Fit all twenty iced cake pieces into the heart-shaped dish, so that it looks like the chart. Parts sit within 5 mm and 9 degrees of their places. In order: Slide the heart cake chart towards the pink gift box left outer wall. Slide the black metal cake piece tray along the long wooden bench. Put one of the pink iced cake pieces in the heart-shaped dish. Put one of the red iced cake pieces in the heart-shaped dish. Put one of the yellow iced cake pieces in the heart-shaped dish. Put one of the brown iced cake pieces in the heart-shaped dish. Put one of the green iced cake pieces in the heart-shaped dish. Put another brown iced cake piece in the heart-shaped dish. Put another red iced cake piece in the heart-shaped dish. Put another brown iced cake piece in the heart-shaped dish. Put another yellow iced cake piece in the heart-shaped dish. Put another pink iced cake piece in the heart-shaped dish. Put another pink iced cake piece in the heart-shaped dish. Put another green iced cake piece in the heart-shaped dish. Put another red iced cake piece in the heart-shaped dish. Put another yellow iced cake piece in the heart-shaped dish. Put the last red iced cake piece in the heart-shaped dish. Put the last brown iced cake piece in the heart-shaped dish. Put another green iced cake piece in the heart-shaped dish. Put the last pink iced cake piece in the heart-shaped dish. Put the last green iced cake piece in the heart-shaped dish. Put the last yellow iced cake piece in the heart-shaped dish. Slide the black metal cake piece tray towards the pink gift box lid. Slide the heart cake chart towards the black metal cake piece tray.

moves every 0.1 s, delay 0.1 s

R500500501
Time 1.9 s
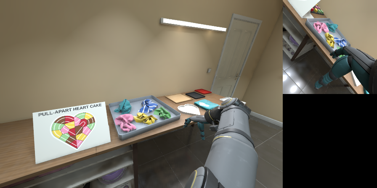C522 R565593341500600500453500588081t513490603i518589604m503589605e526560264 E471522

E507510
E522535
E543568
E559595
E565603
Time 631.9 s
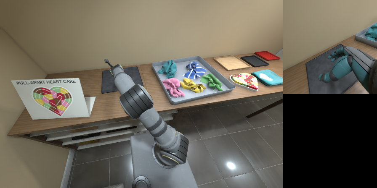C552 R443617396427559536556521580053t513506605i518572605m503572605e494563288 E490552

R474505455477469498500e512496508
R471496454481467502500e511496507
R471488456486466506500e510497507
R473482459490468509500e509497506
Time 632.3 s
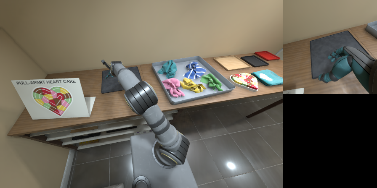C552 R435621382426567498534540585053t513506605i518572605m503572605e497562291 E490552

R476478464493470510500e508498505
R481477470495475510500e506498504
R485479476497479509500e505499504
R490484483499485508500e504499503
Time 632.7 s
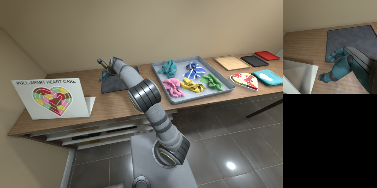C552 R427615369426559468502550587053t513506605i518572605m503572605e500561292 E490552

R494489489499490505500
R498494495500495503500
R500497498
R501499500
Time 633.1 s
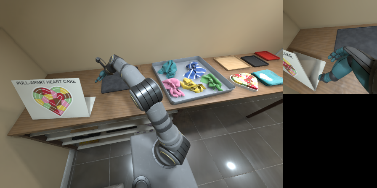C552 R424611364427554457487550586053t513506605i518572605m503572605e501561293 E490552

hold
hold
R498500500
R495501498
R488504495t500501500i500499500
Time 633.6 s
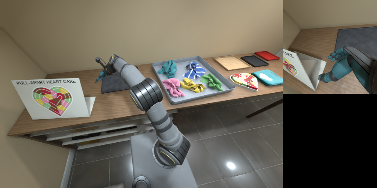C552 R424611364427553457486550586053t513506605i518572605m503572605e501561293 E490552

R482506492m500499500
R475509490t500504500i500498500m500498500
R470510488t500501500
R467511487t500504500i500498500
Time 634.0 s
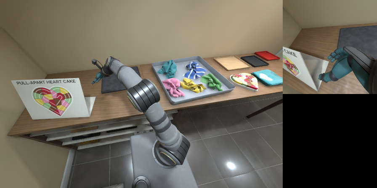C552 R418613361427553457486550585050t513508605i518571605m503571605e499562293 E490552

R465512486499500501500t500501500i500498500m500498500
R465513485t500504500i500498500
R466514485t500501500m500498500
R468515485t500501500i500499500
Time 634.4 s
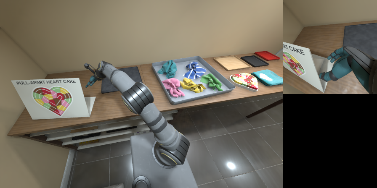C552 R407617357427553457486551585045t513511605i518569605m503569605e494565293 E490552

R470517484t500506499i500495499m500497499
R473517485t500504500i500495500m500495500
R477516486t500504500i500495500m500495500
R482512489t500503500i500496500m500495500
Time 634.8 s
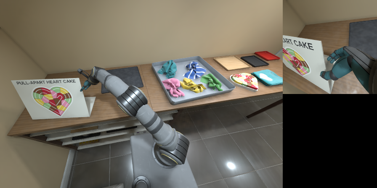C552 R398622353427553456486551585037t513515604i518564605m503565605e489570292 E490552

R488509492t500504500m500499500
R493504495t500501500m500499500
Rt500503500i500497500m500498500
R500501499t500499500i500500501m500499500
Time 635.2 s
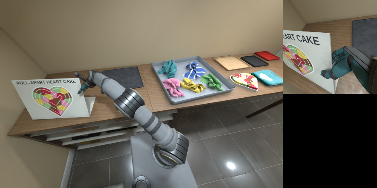C552 R393625350427553457486551585031t513518604i518561605m503562605e486572292 E490552

Rt500499500i500501500
Ri500501500
hold
Rt500503500i500497500m500497500
Rt500505500i500495500m500495500
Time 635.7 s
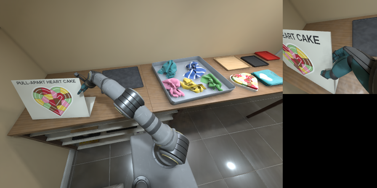C552 R393625350427552457486551585031t513517604i518561605m503561605e486572292 E490552

Rt500505500i500495500m500495500
Rt500505500i500495500m500495500
Rt500504500i500495500m500495500
Rt500504500i500495500m500495500
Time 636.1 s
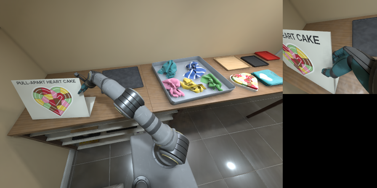C552 R393625350427552457486551585019t513523605i518555605m503555605e486572292 E490552

Rt500504500i500495500m500495500
Rt500504500i500494500m500495500
Rt499505500i500494500m500495500
Rt499505500i500494500m500495500
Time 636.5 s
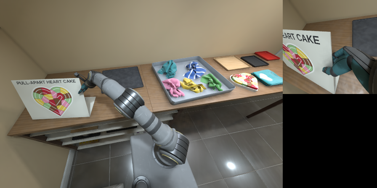C552 R393625350427552457486551585008t513528605i518548606m503548605e486572292 E490552

Rt500505500i500498500m500495500
Rt500505500i500500499m500496500
Rt500502499i500496499m500499499
Rt501512495i499489496m501496497
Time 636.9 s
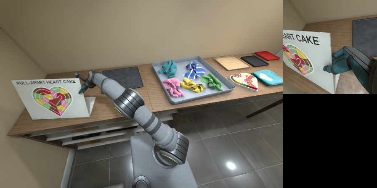C552 R393625350427553457486551585001t513532605i518546606m503544606e486572292 E490552

Rt503522490i498483493m501492496
Rt504528485i498480489m501490494
Ri497480490m500491495
hold
hold
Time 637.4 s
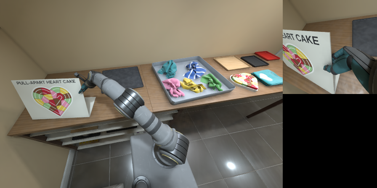C552 R393625350427553457486551585000t513533604i519543605m504543605e486572292 E490552

hold
hold
R501498500
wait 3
R504498500
R506498501
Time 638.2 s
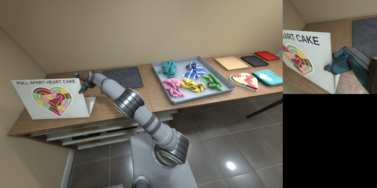C552 R393625350427553457486551585000t513533604i518543606m502543604e486572292 E490552

R512498502
R517498503
R522499504
R526499505
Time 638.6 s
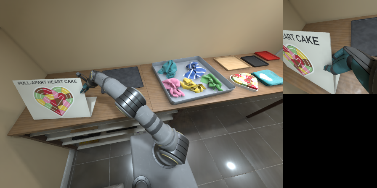C552 R397625350427552457486551585000t513533604i518543606m502543604e488570291 E490552

R528498505
R530498505e513487497
R529499504
R529499505
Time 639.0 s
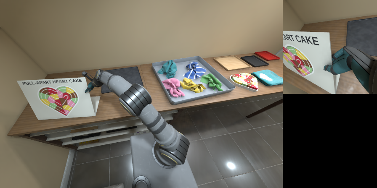C552 R405625352426552457486550585000t513533604i518543606m502543604e492566291 E490552

R529499505
R530499506
R530499505
R529500505500500499500
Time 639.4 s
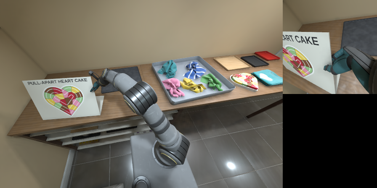C552 R413625353427552457486550585000t513533604i518543606m502543605e496562290 E490552

R529500505
R529499505
R529499506t503527485i498480489m503491495
R529499506500499500500
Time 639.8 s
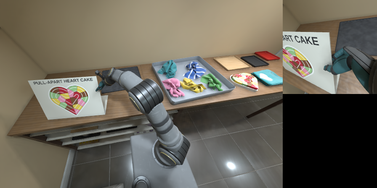C552 R422625354427553457486550585000t512533604i518543606m502543605e500560290 E490552

R529499506
R529499505m498493497
R530498505
R530499505
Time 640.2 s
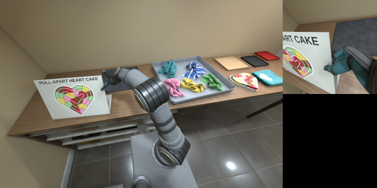C552 R430625356427553457486550585000t512533604i517543605m506543605e504557290 E490552

R530498505
R530499505t504527486i499480490m499492495
R527498505
R525498504
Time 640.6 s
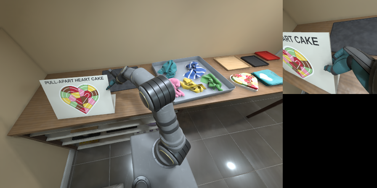C552 R439625357427553457486550585000t512533604i517543605m504543605e508556290 E490552

R519499503
R514499502
hold
hold
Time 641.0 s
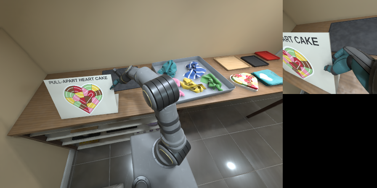C552 R445625358427553457486550585000t512533604i517543606m503543605e510555289 E490552

hold
hold
R504499501
R507499501
R513499502
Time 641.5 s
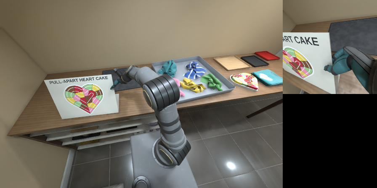C552 R445625358427553457486550585000t512533604i517543606m503543605e511554289 E490552

R518499503
R524499505
R528499506
R530499506
